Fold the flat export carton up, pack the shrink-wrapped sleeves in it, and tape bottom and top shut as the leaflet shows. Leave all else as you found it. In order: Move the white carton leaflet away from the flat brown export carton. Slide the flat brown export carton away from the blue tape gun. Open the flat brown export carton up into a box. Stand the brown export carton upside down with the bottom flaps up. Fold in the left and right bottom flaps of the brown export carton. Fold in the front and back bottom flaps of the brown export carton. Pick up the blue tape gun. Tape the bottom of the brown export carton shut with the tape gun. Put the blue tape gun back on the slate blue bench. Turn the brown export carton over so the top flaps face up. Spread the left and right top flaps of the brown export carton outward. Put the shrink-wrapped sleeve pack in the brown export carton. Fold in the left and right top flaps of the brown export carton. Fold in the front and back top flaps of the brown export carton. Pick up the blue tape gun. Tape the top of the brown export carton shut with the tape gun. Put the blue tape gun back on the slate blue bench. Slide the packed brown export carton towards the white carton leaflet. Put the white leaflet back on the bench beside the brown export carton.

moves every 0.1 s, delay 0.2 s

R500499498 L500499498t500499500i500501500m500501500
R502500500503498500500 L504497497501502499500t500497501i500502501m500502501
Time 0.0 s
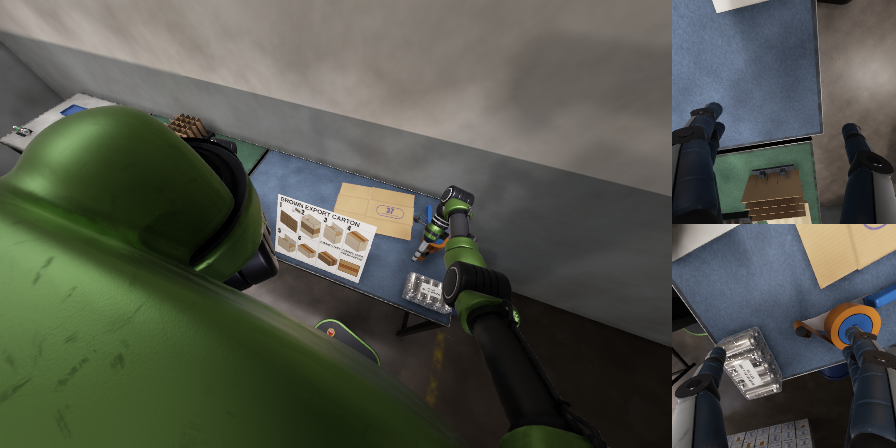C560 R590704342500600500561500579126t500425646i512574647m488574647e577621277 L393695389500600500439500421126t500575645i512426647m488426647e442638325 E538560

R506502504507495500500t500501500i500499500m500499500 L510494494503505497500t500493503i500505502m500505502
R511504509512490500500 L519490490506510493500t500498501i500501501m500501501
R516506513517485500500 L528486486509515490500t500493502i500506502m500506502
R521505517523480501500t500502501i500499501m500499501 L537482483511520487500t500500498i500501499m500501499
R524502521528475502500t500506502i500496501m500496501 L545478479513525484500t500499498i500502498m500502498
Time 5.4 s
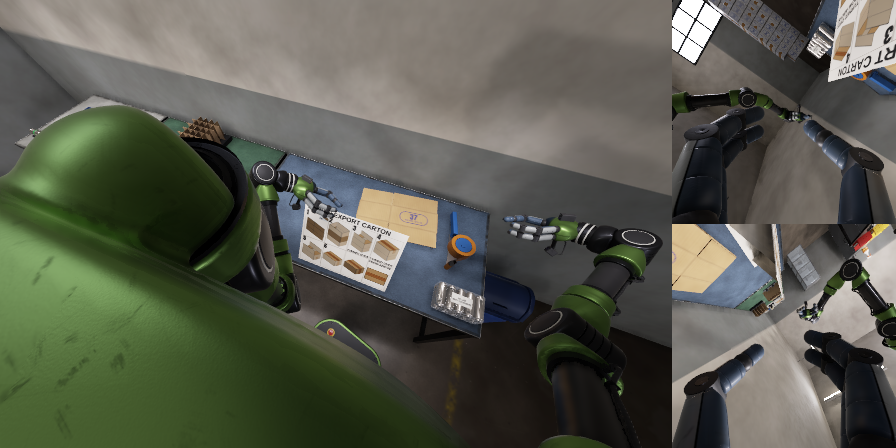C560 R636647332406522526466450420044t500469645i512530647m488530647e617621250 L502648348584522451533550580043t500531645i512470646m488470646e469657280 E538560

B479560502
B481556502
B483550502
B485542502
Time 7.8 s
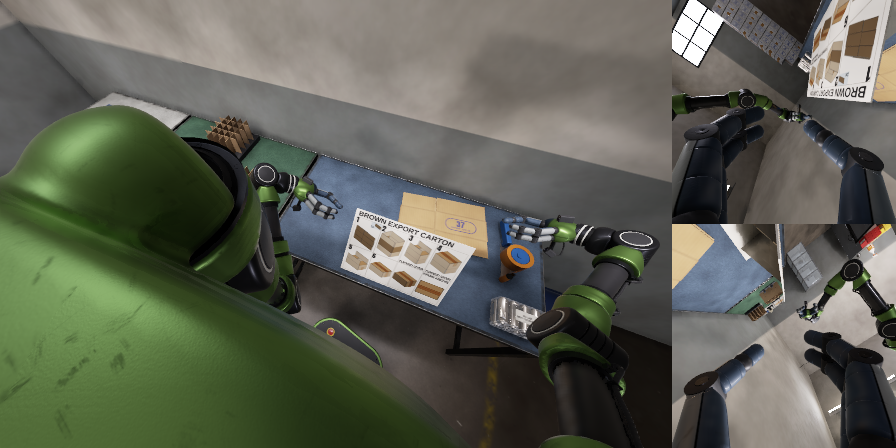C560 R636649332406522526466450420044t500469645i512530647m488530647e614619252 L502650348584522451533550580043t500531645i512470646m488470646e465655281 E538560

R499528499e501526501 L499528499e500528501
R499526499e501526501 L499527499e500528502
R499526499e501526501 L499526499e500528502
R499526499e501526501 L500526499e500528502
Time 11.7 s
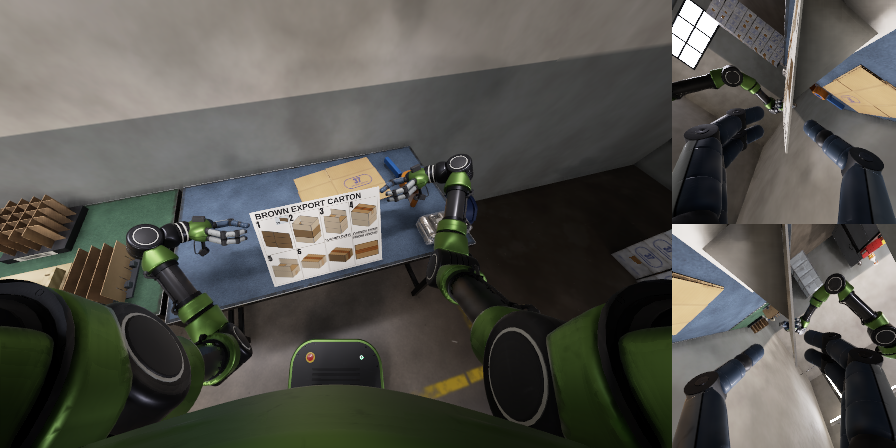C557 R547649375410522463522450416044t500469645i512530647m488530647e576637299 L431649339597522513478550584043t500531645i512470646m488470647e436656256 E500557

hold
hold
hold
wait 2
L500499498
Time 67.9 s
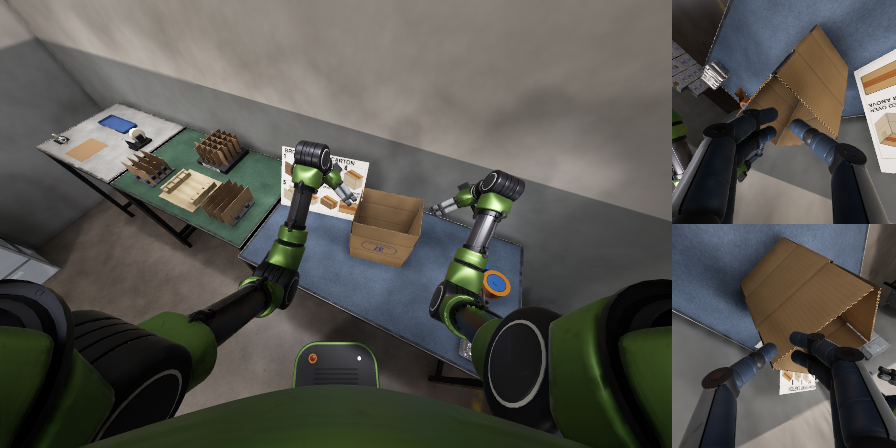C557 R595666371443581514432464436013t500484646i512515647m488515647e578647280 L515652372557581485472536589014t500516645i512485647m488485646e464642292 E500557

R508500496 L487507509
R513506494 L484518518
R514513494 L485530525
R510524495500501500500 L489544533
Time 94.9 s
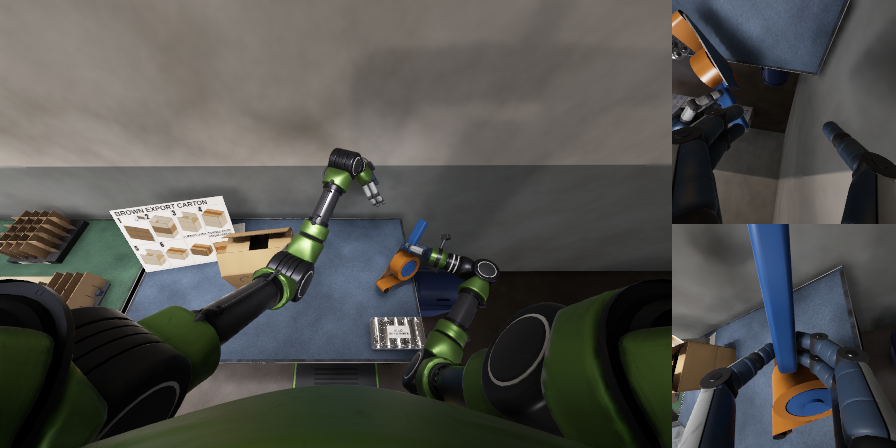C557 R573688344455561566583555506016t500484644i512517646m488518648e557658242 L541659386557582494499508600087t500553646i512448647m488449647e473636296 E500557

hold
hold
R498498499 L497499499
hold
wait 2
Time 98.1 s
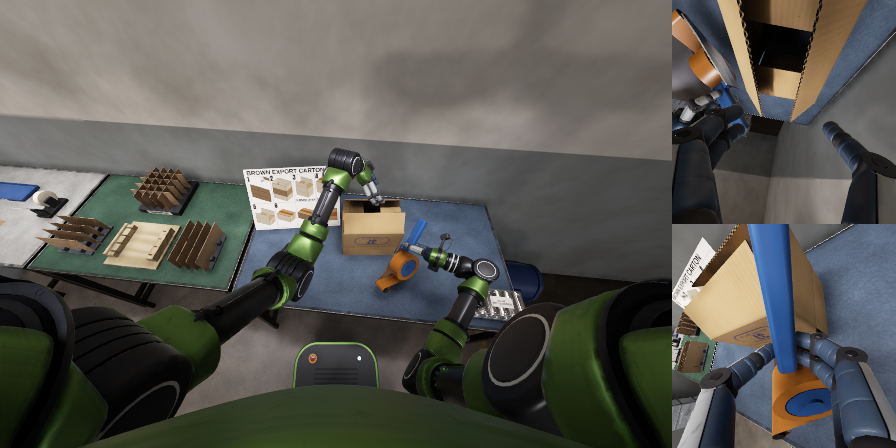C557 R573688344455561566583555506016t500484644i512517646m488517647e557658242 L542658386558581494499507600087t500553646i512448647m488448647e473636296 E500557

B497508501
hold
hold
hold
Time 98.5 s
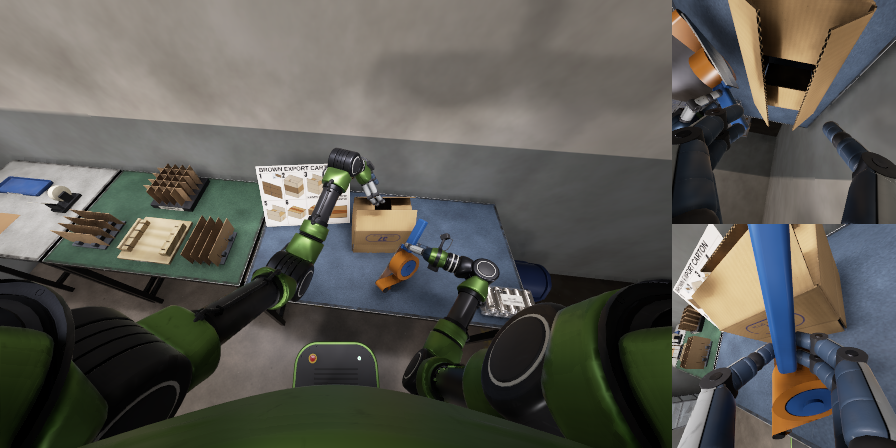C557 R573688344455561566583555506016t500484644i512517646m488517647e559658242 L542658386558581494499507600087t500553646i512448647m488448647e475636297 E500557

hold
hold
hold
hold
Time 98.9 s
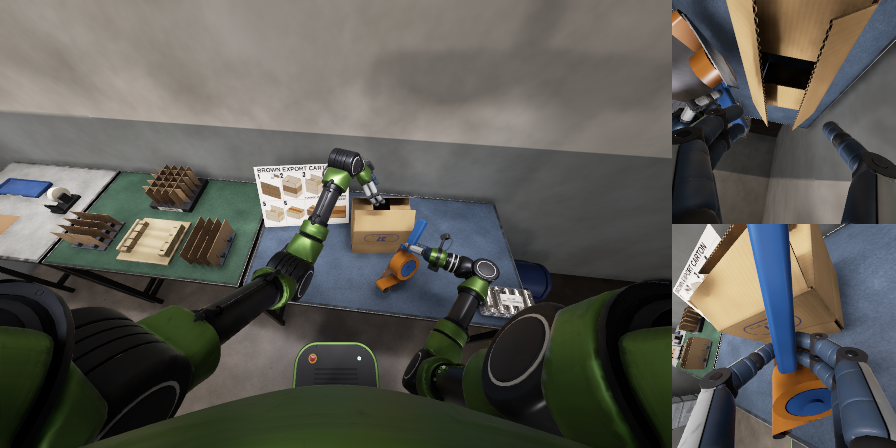C557 R572688344455561566583555506016t500484644i512517646m488517647e557658241 L541659386557582494499507600087t500553646i512448647m488448647e473636296 E500557

hold
hold
R506498499 L499500499
R514498500
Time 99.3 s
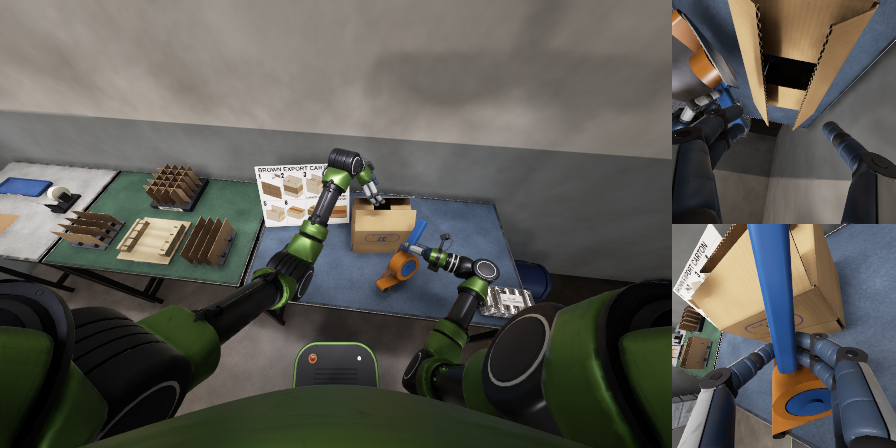C557 R573688344455561566583555506016t500484644i512517646m488517647e558658242 L541659386558582494499507600087t500553646i512448647m488448647e474636297 E500557

R525497501501501500500 L498500498
R535497503501502501500 L499501498
R545495507503504501500 L500502498
R555493513504506502500t500518493m500475487 L500503498
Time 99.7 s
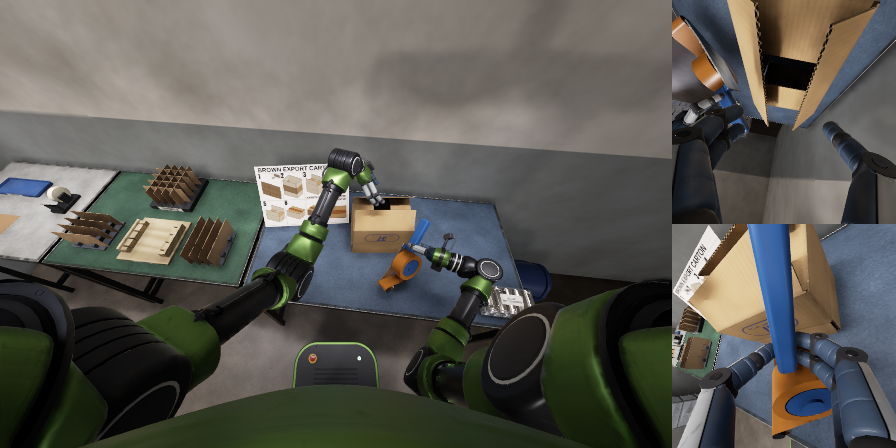C557 R578688344455560566583555506016t500484644i512517646m488517647e561658245 L541659386558582494499507600087t500553646i512448647m488448647e473636296 E500557

R562490518506507502500 L499503498
R566488522507509503500 L498503498
R566487525508510503500 L498503498
R564488527509512503500 L498503498
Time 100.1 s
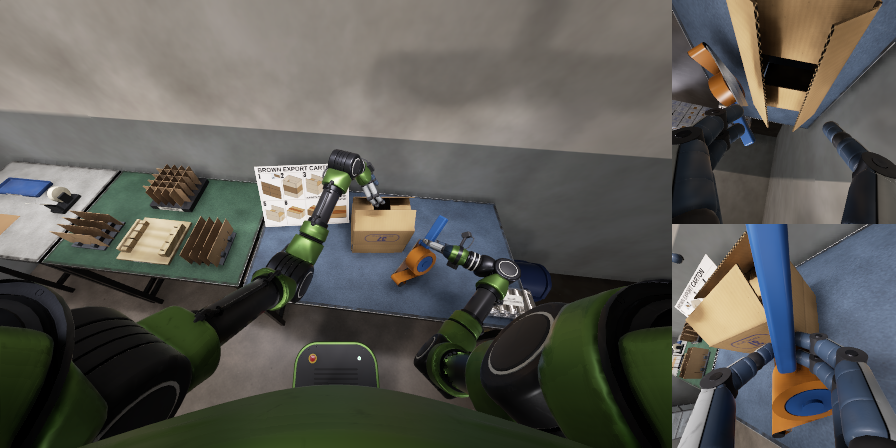C557 R593686348457556571582557505016t500484645i512516646m488517647e567657251 L541660386558582494499507600087t500553646i512448647m488448647e473637296 E500557

R561487530510513503500 L498503497
R558486533510513504500 L499503497
R556483537511514504500 L499503497
R555481540512516505500 L499503497
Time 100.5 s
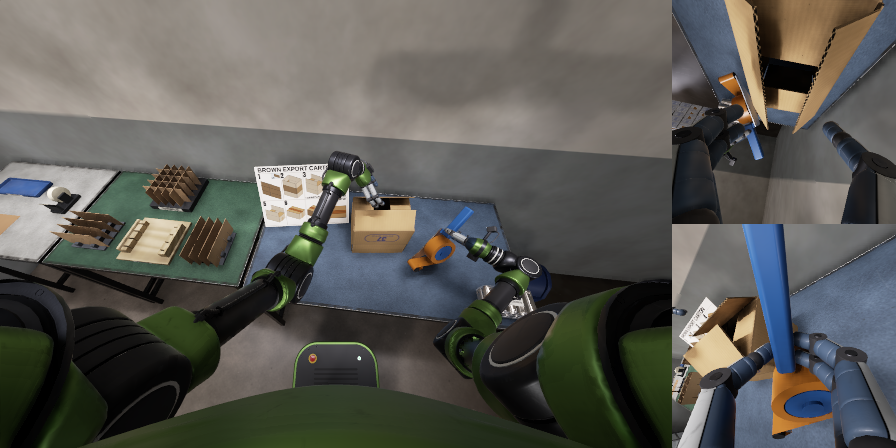C557 R614683357464547581580560501016t500483645i512516646m488516647e580653260 L541661385558582494499507600087t500553646i512448647m488448647e473637295 E500557

R549480543514517505500
R539480545514518505500t500520491i500485494 L498502497
R516482541513516505500 L498502497
R494485533510514504500 L498502497
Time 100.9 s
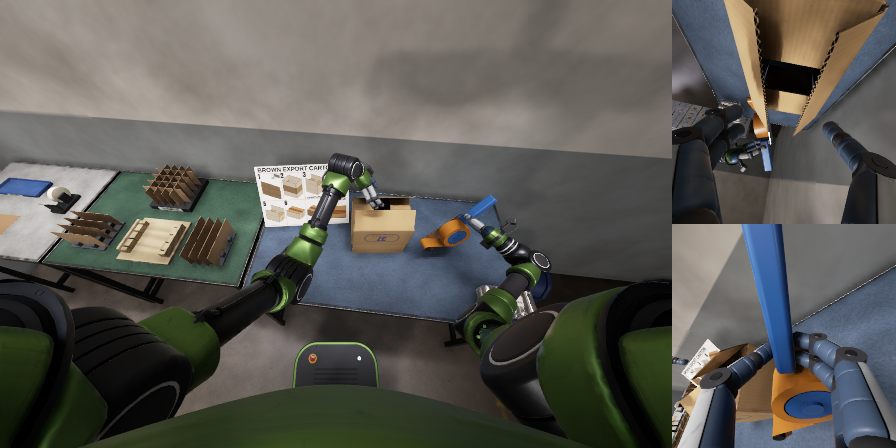C557 R632678371476534591577564497016t500483645i512516646m488516647e592647268 L541663385558582494499507600087t500553646i512448647m488448647e472638295 E500557

R479490520507509503500 L498501498
R475494509 L498500498
R481496502
R489497499501501500500
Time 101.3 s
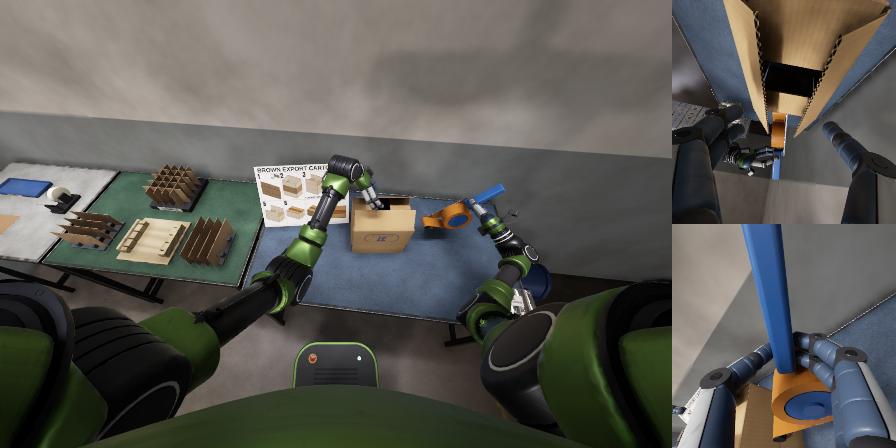C557 R635673383489521597573568493016t500483645i512516646m488516646e592646272 L540664384558582494499507600087t500553646i512448647m488448647e472638294 E500557

hold
R498498499
hold
hold
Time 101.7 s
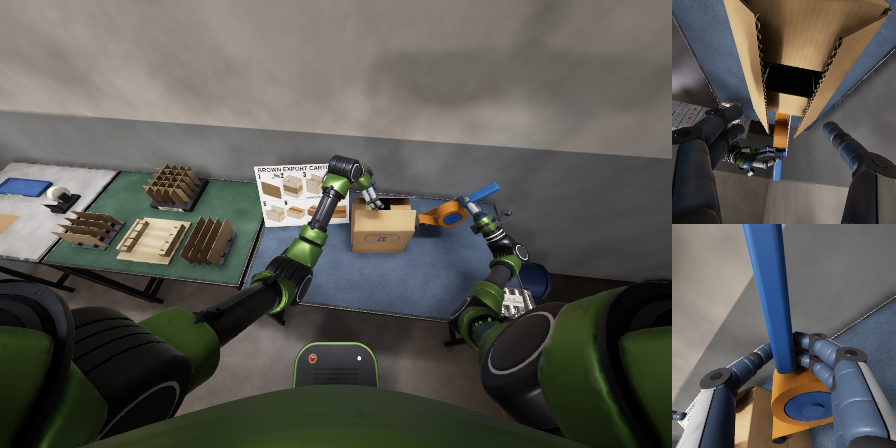C557 R631673384491520598573568493016t500483645i512516646m488516646e588648271 L541664384558582494499507600087t500553646i512448647m488448647e472638294 E500557

hold
hold
R498497498501500501500 L498499498
R498497498
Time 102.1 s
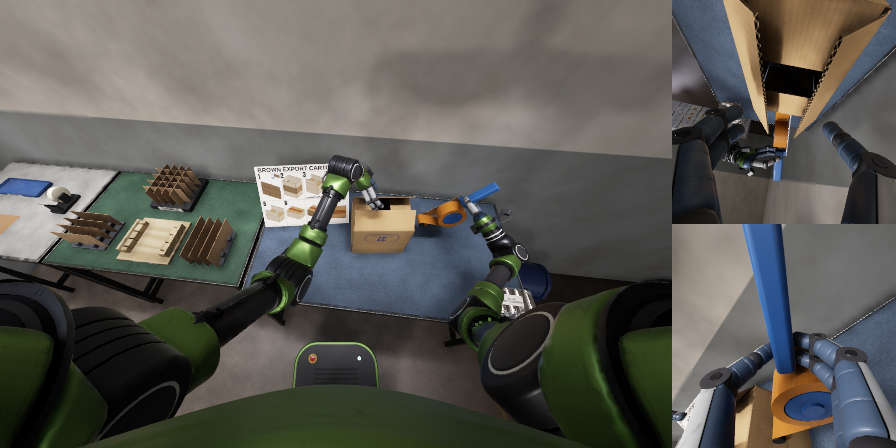C557 R631673384491520598573568493016t500483645i512516646m488516646e588648271 L541664384558582494499507600087t500553646i512448647m488448647e472638294 E500557

hold
hold
R497498498 L498505499i500501500
R495499498502499500500 L498512499t500498500i500502500m500502500
R492501498503499500500 L498522499t500496500i500503500m500503500
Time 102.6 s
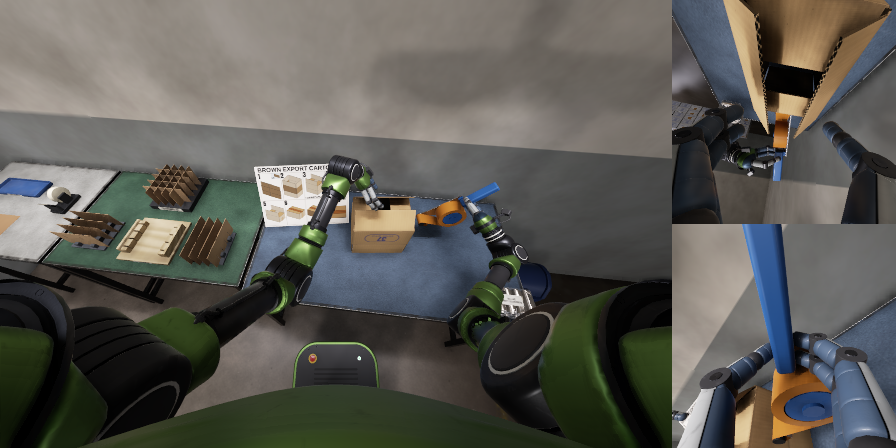C557 R631672384491519598572569493016t500483645i512516646m488516646e588648271 L541664384558582494499507600087t500553646i512448647m488448647e472638294 E500557

R490503498504499501500 L498529499t500498500i500503500
R488504498505499501500m500477489 L498534499500499500500t500496500i500505500m500505500
R488503497505499501500 L499536499499499500500t500496500i500503500m500503500
R487503497505499502500 L499536499t500488499i500509500m500509500
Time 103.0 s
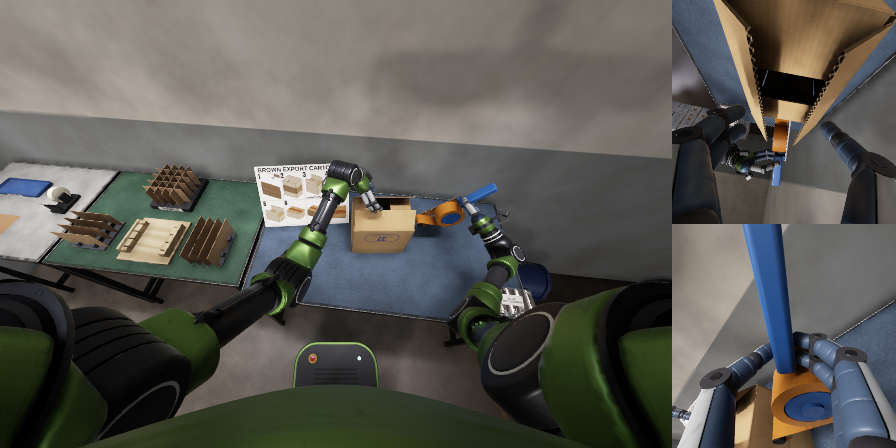C557 R629673384490517598572569495016t500483645i512516646m488516646e588648271 L540670385558582494499507600083t500550646i512451647m488451647e472639293 E500557

R488503498504499503500 L499535499499500500500t500501500i500501500m500505500
R489502499 L499533499i500499500m500505500
R491501499501499504500 L498528499t500495500i500504500m500503500
R493500500500499509500 L498521498
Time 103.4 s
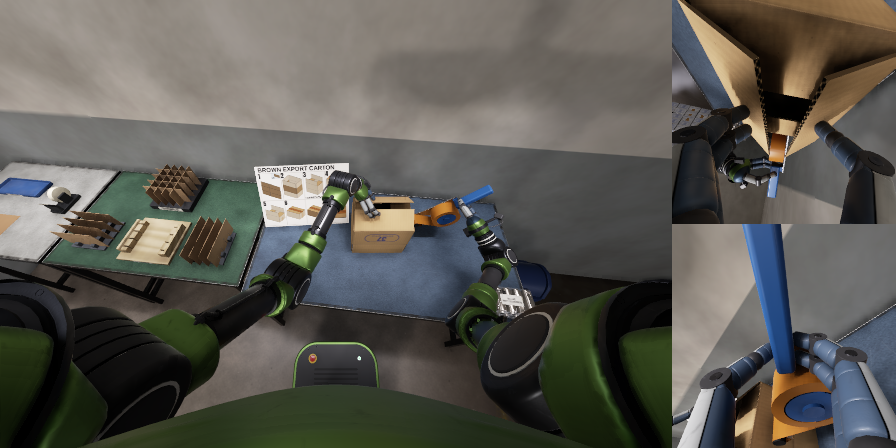C557 R626675383489511599571570500016t500483645i512516646m488516646e587648271 L541681385558581494499508600070t500543645i512455646m488458647e471639293 E500557

R494500499500500514500 L498515498499500501500t500491500i500508501m500502500
R496499499500500518500 Lt500491499i500510500m500503499
R497499499500500520500 L498508497t500490499i500511500m500504499
R497499499500500521500t500521491i500487496m500475489 Lt500490499i500513500m500504500
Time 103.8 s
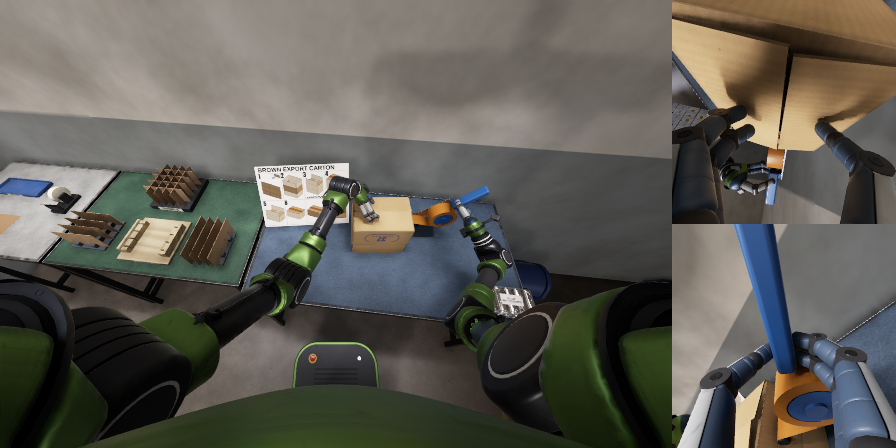C557 R624675384488510599566575501016t500483645i512515646m488517646e586649272 L541686386558581494499508600070t500543645i512452646m488460647e471639294 E500557

R497499499500500520500 Lt500491499i500515500m500505500
R497499499500500515500 Lt500492500i500516500m500505500
Lt500496500i500513500m500502500
Lt500501501i500509500m500499500
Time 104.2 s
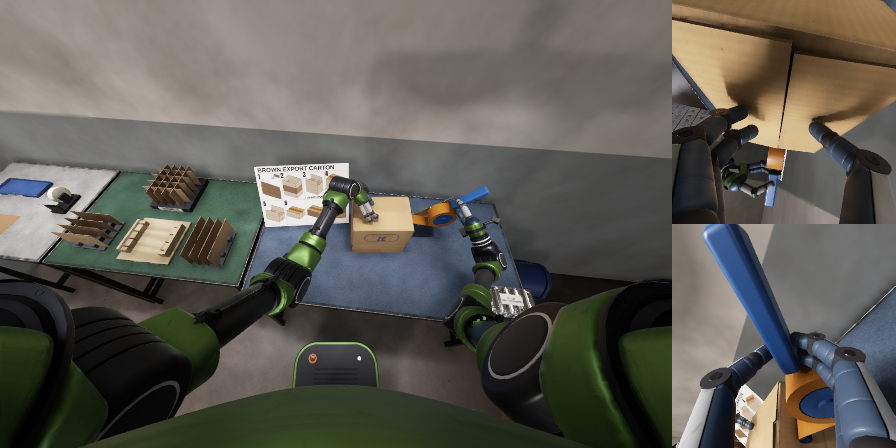C557 R623675384487507599549587500017t500483645i512514646m488520647e586649272 L540687386558581493499509600059t500535644i512454646m488465646e471639294 E500557

Lt500504501i500506500m500497500
Lt500505501i500505500m500496500
Lt500505501i500503500m500496501
hold
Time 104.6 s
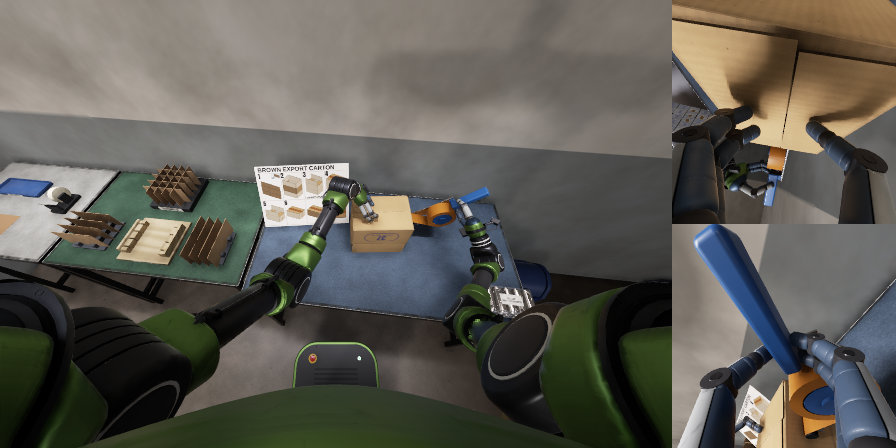C557 R623675383486506599544590500018t500483645i512514646m488521647e585649272 L540687386558582493499509600054t500533644i512459646m488466646e471639294 E500557

R495497502500498504500 Lt500505500m500498500
R494496507501495506500 Lt500505501i500501501
R494492508501494506500t500521490i500489496m500472489 Lt500505501m500499500
R494486506 Lt500505501m500499500
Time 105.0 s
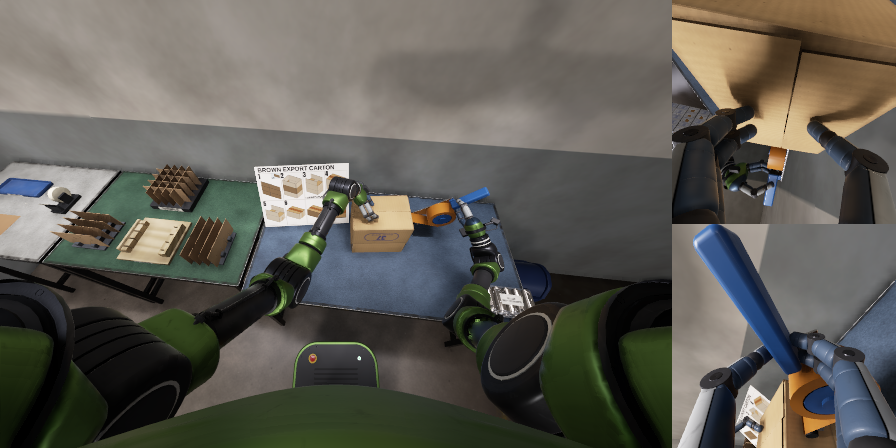C557 R623675384486506599544590500018t500483645i512514646m488521647e585649272 L540687386558582493499509600056t500535645i512460646m488462647e471639294 E500557

R495481503
R496478500 Lm500499500
R496476499
R496475499
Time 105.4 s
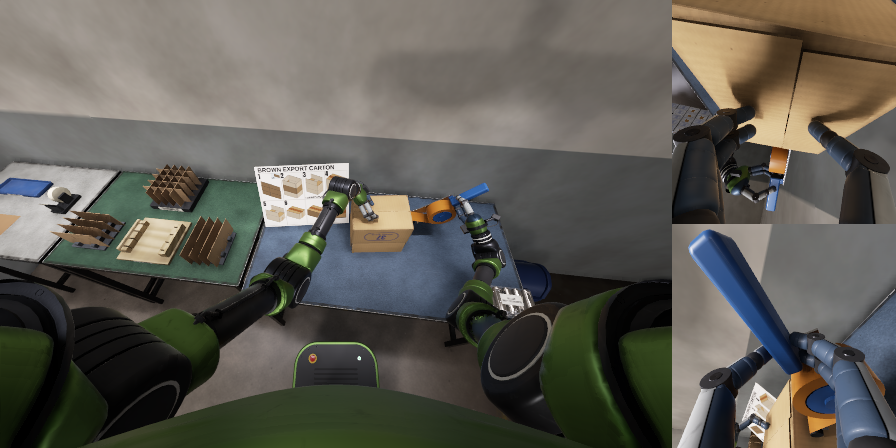C557 R623672386482505598542591503018t500483645i512514646m488522647e587647274 L540687386557582493499509600057t500536645i512461646m488461647e471639294 E500557

R492473500500500500500 Li500499500
R485469501500499494500
R476463500501499484500
R466459499501499473500
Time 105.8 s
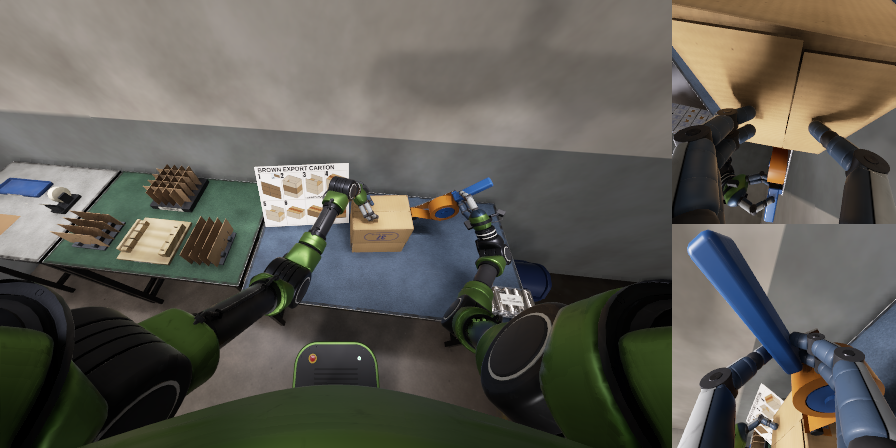C557 R622664386482506598544590503018t500483645i512514646m488522647e583650271 L540687386557582493499509600058t500536645i512461646m488461647e471639294 E500557

R459459498502499465500
R454462498502499461500
R461471499501499468500i500490496m500469486
R474482499501500480500
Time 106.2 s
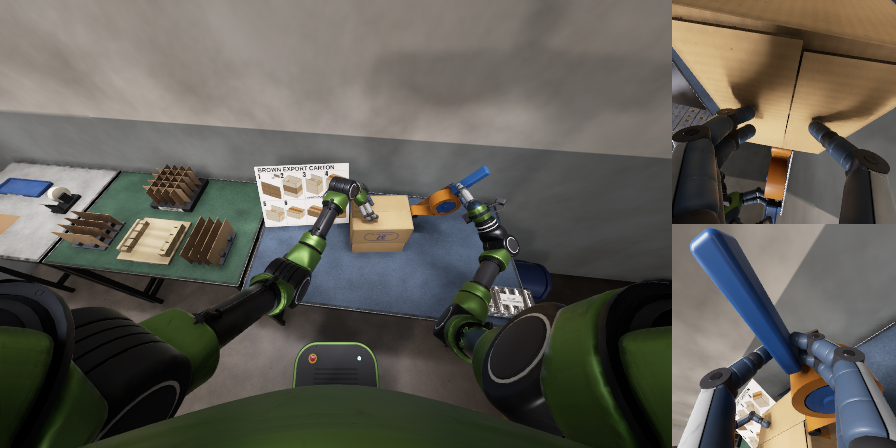C557 R614654386484510598566575503018t500483645i512514646m488522647e578652267 L540687386557582494499509600058t500536645i512461646m488461647e471639294 E500557

hold
hold
hold
hold
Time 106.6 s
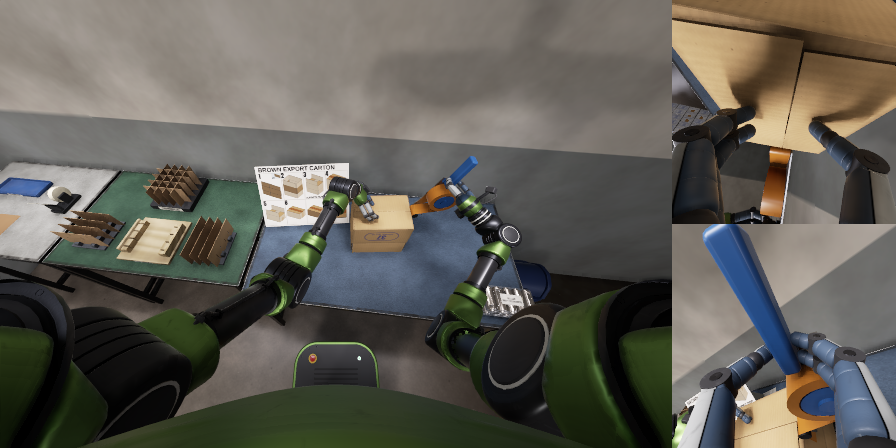C557 R605647386487514598585553504017t500483645i512515646m488521647e574654264 L541687386558581494499509600058t500536645i512461646m488461647e472639294 E500557

R491495500500500497500
R481491500500500493500
R467486500500500488500
R457484499500500483500
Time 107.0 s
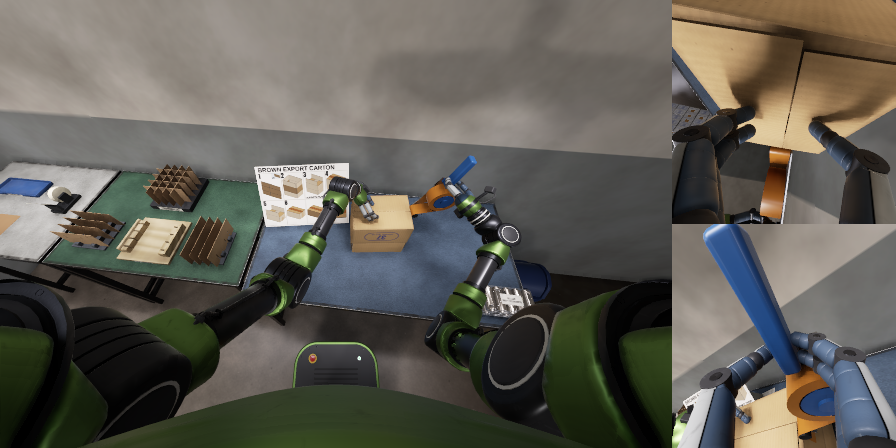C557 R604646386487514598586551504017t500483645i512515646m488521647e574654263 L541687386558582494499509600058t500536645i512461646m488461647e472639294 E500557

R448485498501500480500
R444487497501500477500m500472488
R441491497501500478500
R440493498501499481500 L498502498
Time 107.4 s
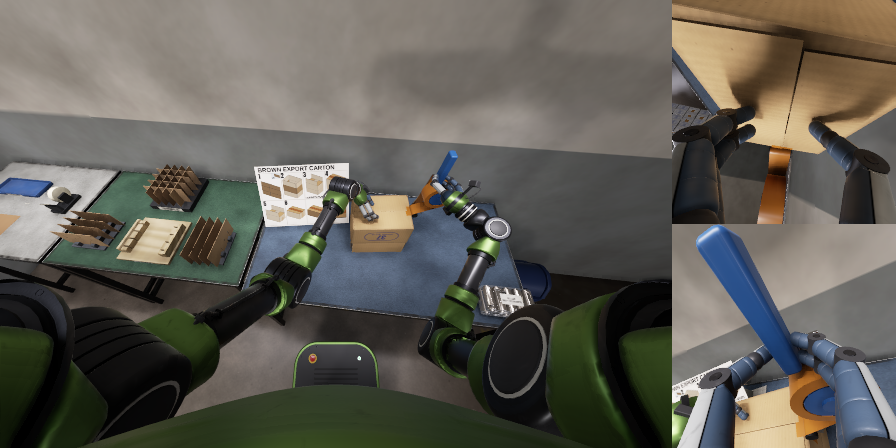C557 R589642386492516598595530503018t500483645i512514646m488522647e567656259 L541687386557582494499509600058t500536645i512461646m488461647e472639294 E500557

R440496498500499486500 L493489499500499500500
R441499497500499491500 L486474503500498500500t500499500i500503500m500504500
R451498497i500485495m500475489 L483461512499494501500t500494500i500507500m500507500
R461497496i500482493m500478491 L484454520499490503500t500487498i500510499m500510499
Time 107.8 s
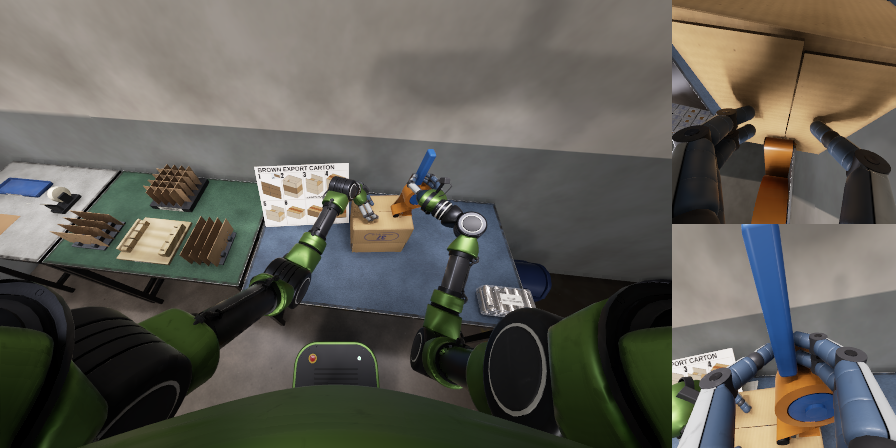C557 R570641385494517598599511504016t500484645i512518647m488515645e562657253 L539685386557582494498509600060t500538645i512461646m488462647e471640293 E500557

R462497495 L486447529499484506500t500498500i500502500m500503500
R458497495 L486440538498480507500t500498500i500502500m500502500
R452498496 L485434544498478508500t500492499i500507500m500508499
R448499497 L484432547498477508500t500493501i500507501m500507501
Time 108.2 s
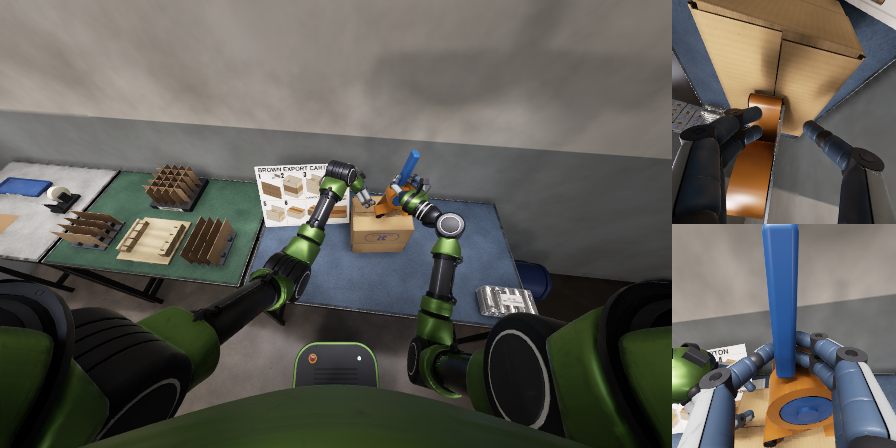C557 R559640384495517598600509504016t500484645i512517647m488516646e560657250 L535671393555584499486510599046t500531645i512468646m488469646e472637296 E500557

R445500498 L483431547498476509500t500495501i500511501m500510501
R444499498 L483431546498476509500t500495501i500511500
R444499497 L483432545498476509500i500511500m500506500
R445499495 L484435543499477508500t500492500i500505500m500506500
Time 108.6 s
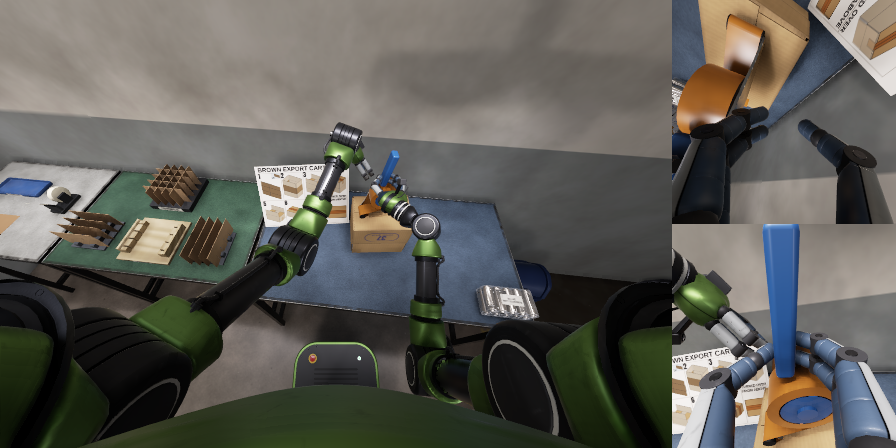C557 R543641384495517598600509504016t500484645i512517647m488516646e559658247 L530650408546588510461510591030t500524645i512477647m488477647e477624308 E500557

R446499496 L486443538499480507500t500495500i500505500m500506500
R447499497500500498500 L488452531499484506500t500495500i500505500m500506500
R448499498500500492500 L491468519500490504500t500498499i500502499m500503499
R448500498501499484500 Lt500492497i500506498m500507497
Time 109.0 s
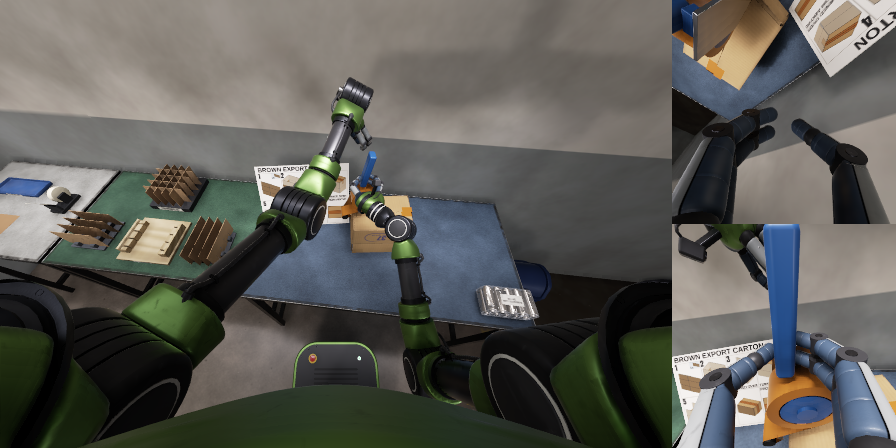C557 R525641383495517598600509504016t500484645i512517647m488516646e558658246 L525631422535592518439508579015t500517646i512485647m488484647e482603320 E500557

R446502497501499476500 Lt500497500i500502500m500503500
R443506497501499471500 L499498498500499501500t500496499i500503499m500504499
R442513496501500468500 L503505495t500491496i500508497m500508497
R443521496501500467500 L507513490499501501500t500499500i500501500m500501500
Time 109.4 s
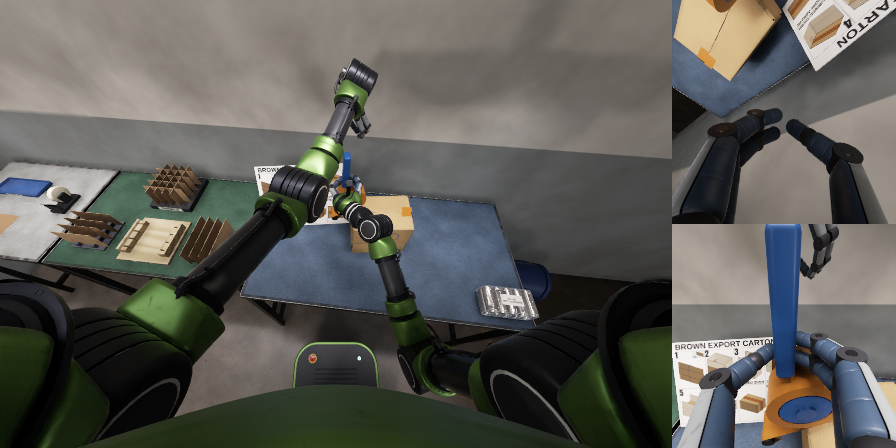C557 R509642383498517599600491504016t500484645i512517647m488516646e556657250 L523625426531593520434506575005t500511644i512490646m488489646e484592324 E500557

R445527496501500466500 L513525484498503501500t500497499i500503499m500502499
R447531496501499466500 L518535477497504501500t500506503i500495502m500495502
R450536495501499466500i500482493m500480491 L522544469497505501500i500496502
R454541495501500466500 L525552463496506502500
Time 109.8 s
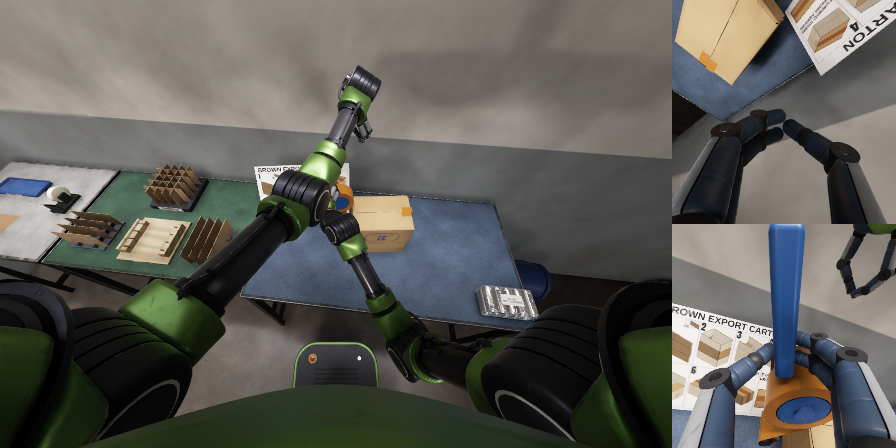C557 R491649382504516599590456504016t500483645i512517647m488515646e550656257 L526630424530594518435507575000t500507643i512493645m488493645e485593323 E500557

R458546495501500467500 L525557458496506502500
R462548496501500467500 L526558456496507502500
R470548497501500469500 L524558454496507502500
R477545497500499472500 L523556453496507502500
